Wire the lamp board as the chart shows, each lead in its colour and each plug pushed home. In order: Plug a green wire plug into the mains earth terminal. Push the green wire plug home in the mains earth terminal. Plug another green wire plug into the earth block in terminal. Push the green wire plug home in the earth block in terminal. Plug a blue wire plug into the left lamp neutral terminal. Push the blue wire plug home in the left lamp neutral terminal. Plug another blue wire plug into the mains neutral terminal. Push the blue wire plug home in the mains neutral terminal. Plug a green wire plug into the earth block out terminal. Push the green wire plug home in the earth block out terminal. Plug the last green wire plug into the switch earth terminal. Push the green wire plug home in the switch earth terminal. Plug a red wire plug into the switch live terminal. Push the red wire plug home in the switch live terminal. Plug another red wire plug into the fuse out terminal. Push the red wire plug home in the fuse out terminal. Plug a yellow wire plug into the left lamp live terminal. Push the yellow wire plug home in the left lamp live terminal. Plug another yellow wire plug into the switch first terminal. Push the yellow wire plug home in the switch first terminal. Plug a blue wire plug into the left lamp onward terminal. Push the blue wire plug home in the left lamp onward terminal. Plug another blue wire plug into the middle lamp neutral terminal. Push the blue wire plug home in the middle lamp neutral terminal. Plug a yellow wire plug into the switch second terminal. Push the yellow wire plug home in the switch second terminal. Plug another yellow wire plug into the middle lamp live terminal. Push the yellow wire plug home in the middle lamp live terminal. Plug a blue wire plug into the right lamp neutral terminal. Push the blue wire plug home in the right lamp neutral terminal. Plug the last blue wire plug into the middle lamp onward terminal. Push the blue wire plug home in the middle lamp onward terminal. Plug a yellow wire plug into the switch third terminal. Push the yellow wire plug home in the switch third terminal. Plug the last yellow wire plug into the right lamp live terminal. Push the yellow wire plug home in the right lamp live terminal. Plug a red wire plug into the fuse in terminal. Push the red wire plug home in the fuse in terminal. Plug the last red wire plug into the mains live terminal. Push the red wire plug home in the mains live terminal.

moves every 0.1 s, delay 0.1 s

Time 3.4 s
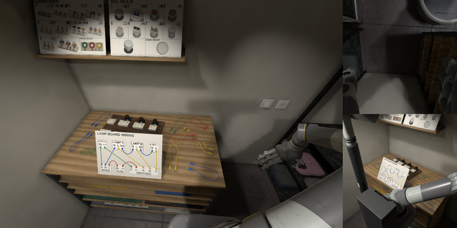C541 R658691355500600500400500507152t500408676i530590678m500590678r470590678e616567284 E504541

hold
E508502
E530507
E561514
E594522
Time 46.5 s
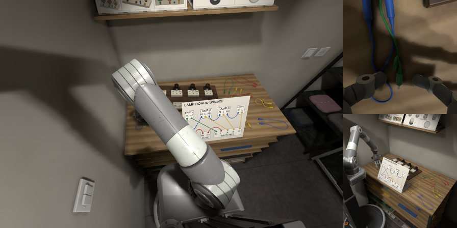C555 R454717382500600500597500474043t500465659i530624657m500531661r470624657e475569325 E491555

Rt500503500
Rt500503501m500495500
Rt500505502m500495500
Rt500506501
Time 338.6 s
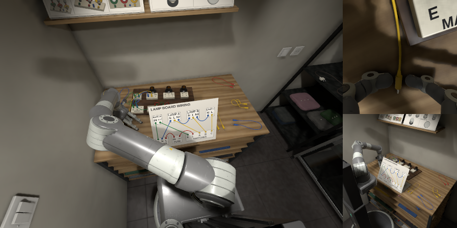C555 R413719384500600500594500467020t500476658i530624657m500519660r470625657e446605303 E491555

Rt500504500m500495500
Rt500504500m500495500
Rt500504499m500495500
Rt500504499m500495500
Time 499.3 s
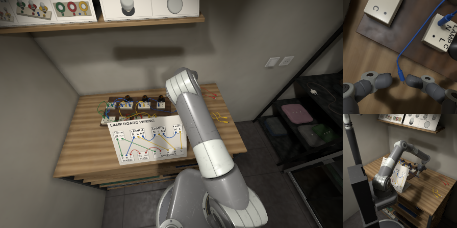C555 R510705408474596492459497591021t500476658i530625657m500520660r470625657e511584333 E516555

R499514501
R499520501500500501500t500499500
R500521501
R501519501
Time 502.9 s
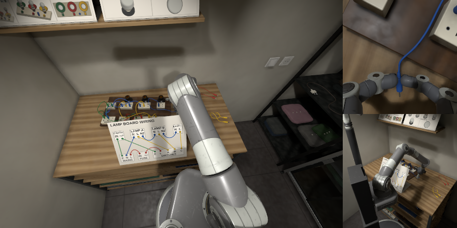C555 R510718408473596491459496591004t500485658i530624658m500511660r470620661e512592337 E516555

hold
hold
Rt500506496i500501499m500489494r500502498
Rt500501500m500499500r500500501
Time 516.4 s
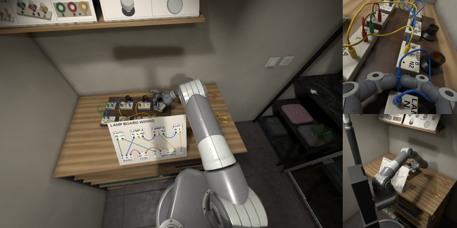C555 R467706414419558494483486597004t500484658i530614665m500511660r470621660e522601343 E516555

R501499500
R498493499
R493487499
R481485500497501502500
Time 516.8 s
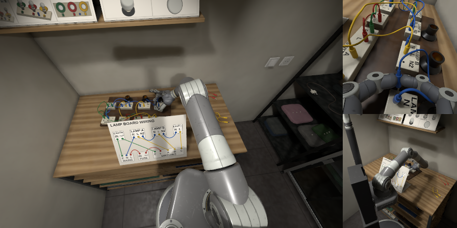C555 R468704413419558494483486597004t500484658i530614665m500511660r470621660e522599342 E516555

R471488502493503505500
R469495503492504505500
R472499502493505504500e489511499
R480502499496504502500e489507498
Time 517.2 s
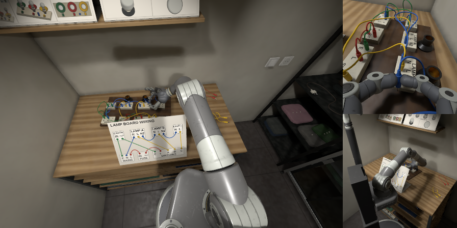C555 R457699414416554493487493599004t500484658i530614665m500511660r470621660e519601342 E516555

R488503499498503501500
R495502500
R499501500
hold
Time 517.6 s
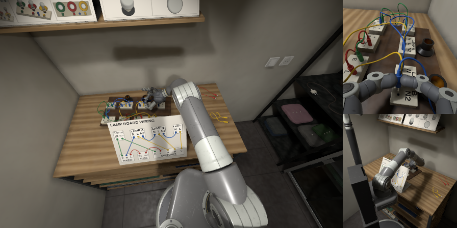C555 R450700414415552494491498600004t500484658i530614665m500511660r470621660e516602341 E516555

hold
R503503501500500503500
R505506501499500505500
R504508501499500504500
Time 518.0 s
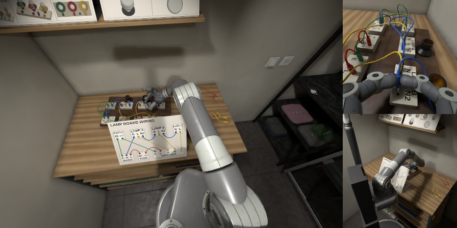C555 R451701414413549494491498600004t500484658i530614665m500511660r470621660e517604342 E516555

R500506500
hold
hold
hold
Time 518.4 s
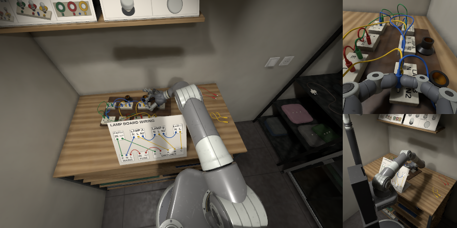C555 R451703414412547494492498600004t500484658i530614665m500511660r470621660e519607343 E516555

R502502500
R503503500500500499500
R504503500500500496500
R505504500500500493500
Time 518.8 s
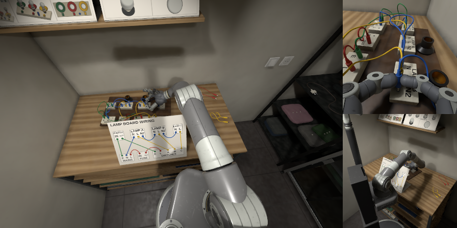C555 R452703414413548494492498600004t500484658i530614665m500511660r470621660e519607343 E516555

R505504500500500492500
R505503501500500491500
R506503501500501491500
R505503501500501491500
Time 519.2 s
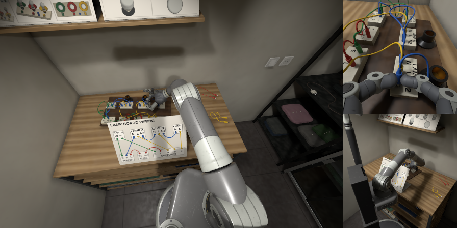C555 R453704415419558494491499600004t500483658i530614665m500511660r470621660e516604341 E516555

R504503500500500490500
R503502500500499491500
R503503501500500495500
R503504501500500498500
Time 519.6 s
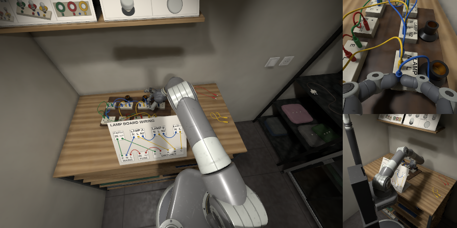C555 R455705415427568494491500600004t500484658i530614665m500511660r470621660e512600339 E516555

R504505500
R502505500
hold
R502503500
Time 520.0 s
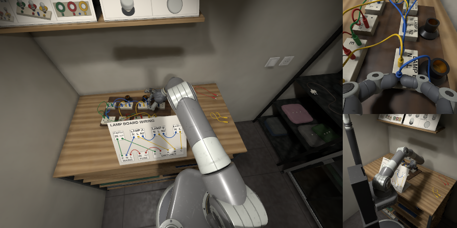C555 R456706415427568494491500600004t500484658i530614665m500511660r470621660e511601339 E516555

hold
hold
Rt500498500i500509494m500505500r500503497
R501502500m500507500
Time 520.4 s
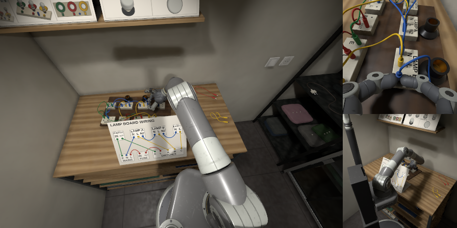C555 R456706415427568494491500600004t500483658i530615664m500511660r470621660e511601339 E516555

R501501500t500497500i500508494m500507500
Rt500498500m500504501
R500498500m500500501
R499493500500500504500m500499500
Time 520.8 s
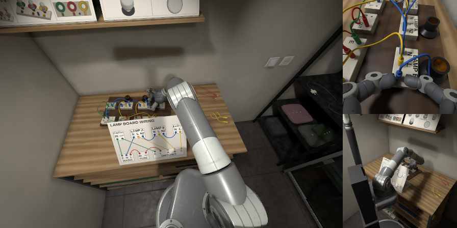C555 R456706415427568494491500600013t500481658i530624658m500518660r470624657e511601339 E516555

R497487499500500508500
R496485499499500509500
R496487500499500508500t500501500e506501503
R497493500499500505500e502503502
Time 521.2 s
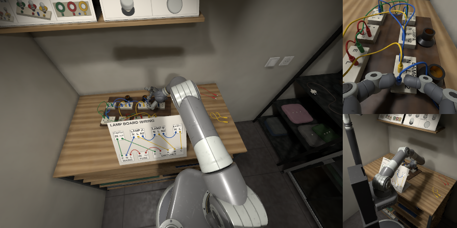C555 R455701415420560494492499600012t500481658i530625657m500517660r470624657e514600340 E516555

hold
R500500500500500501500
hold
hold
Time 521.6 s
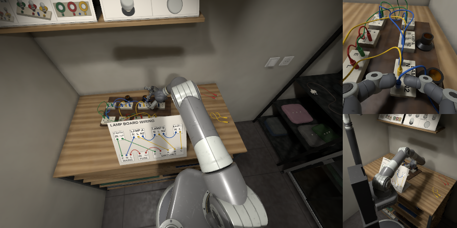C555 R454700415419558493491499600011t500482657i530625657m500517660r470624657e515600340 E516555

R501500499t500503500m500496500
Rt500504500m500495500
R501502499t500504500m500495500
R501504500t500504500m500495500
R500505500t500504500m500495500
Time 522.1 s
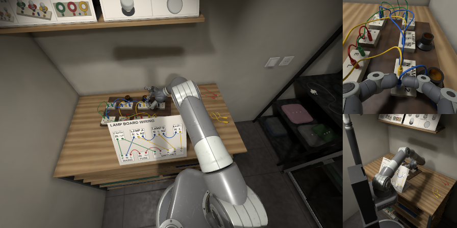C555 R454700414419558493491499600004t500485657i530625657m500512660r470624657e515600340 E516555

R500505500t500499500m500499500
R500508499t500504498i500498501m500492496r500497503
R500510500t500508495i500495504m500484490r500493505
R501510500t500512494i500493506m500479487r500493506
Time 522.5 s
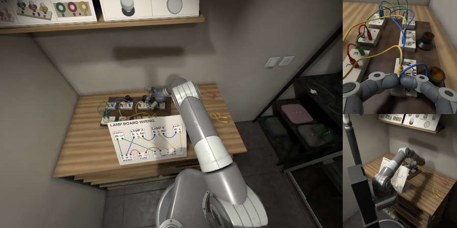C555 R454701415418557493491499600001t500486657i530624658m500511660r470624657e515602341 E516555

R500509501i500492506m500480487r500492506
R501509501i500492506r500492506
R501510500i500492506r500492506
Ri500492505r500492505
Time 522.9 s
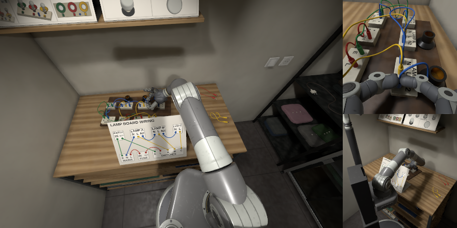C555 R454702415418557493492499600000t500486657i530615665m500510660r470615665e515603342 E516555

Ri500492505r500492505
Ri500492505r500492505
Ri500492505r500492505
Ri500492505r500492504
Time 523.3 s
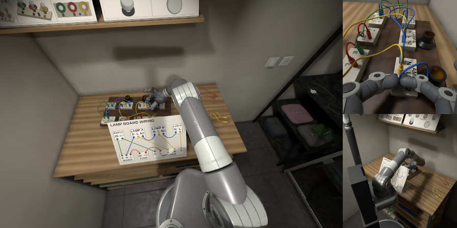C555 R454702415418557493492499600000t500486657i530606671m500510660r470605671e515603342 E516555

hold
Rr500495502
Ri500499500m500480488r500497502
R501506500t500503502i500506496m500491498r500505498
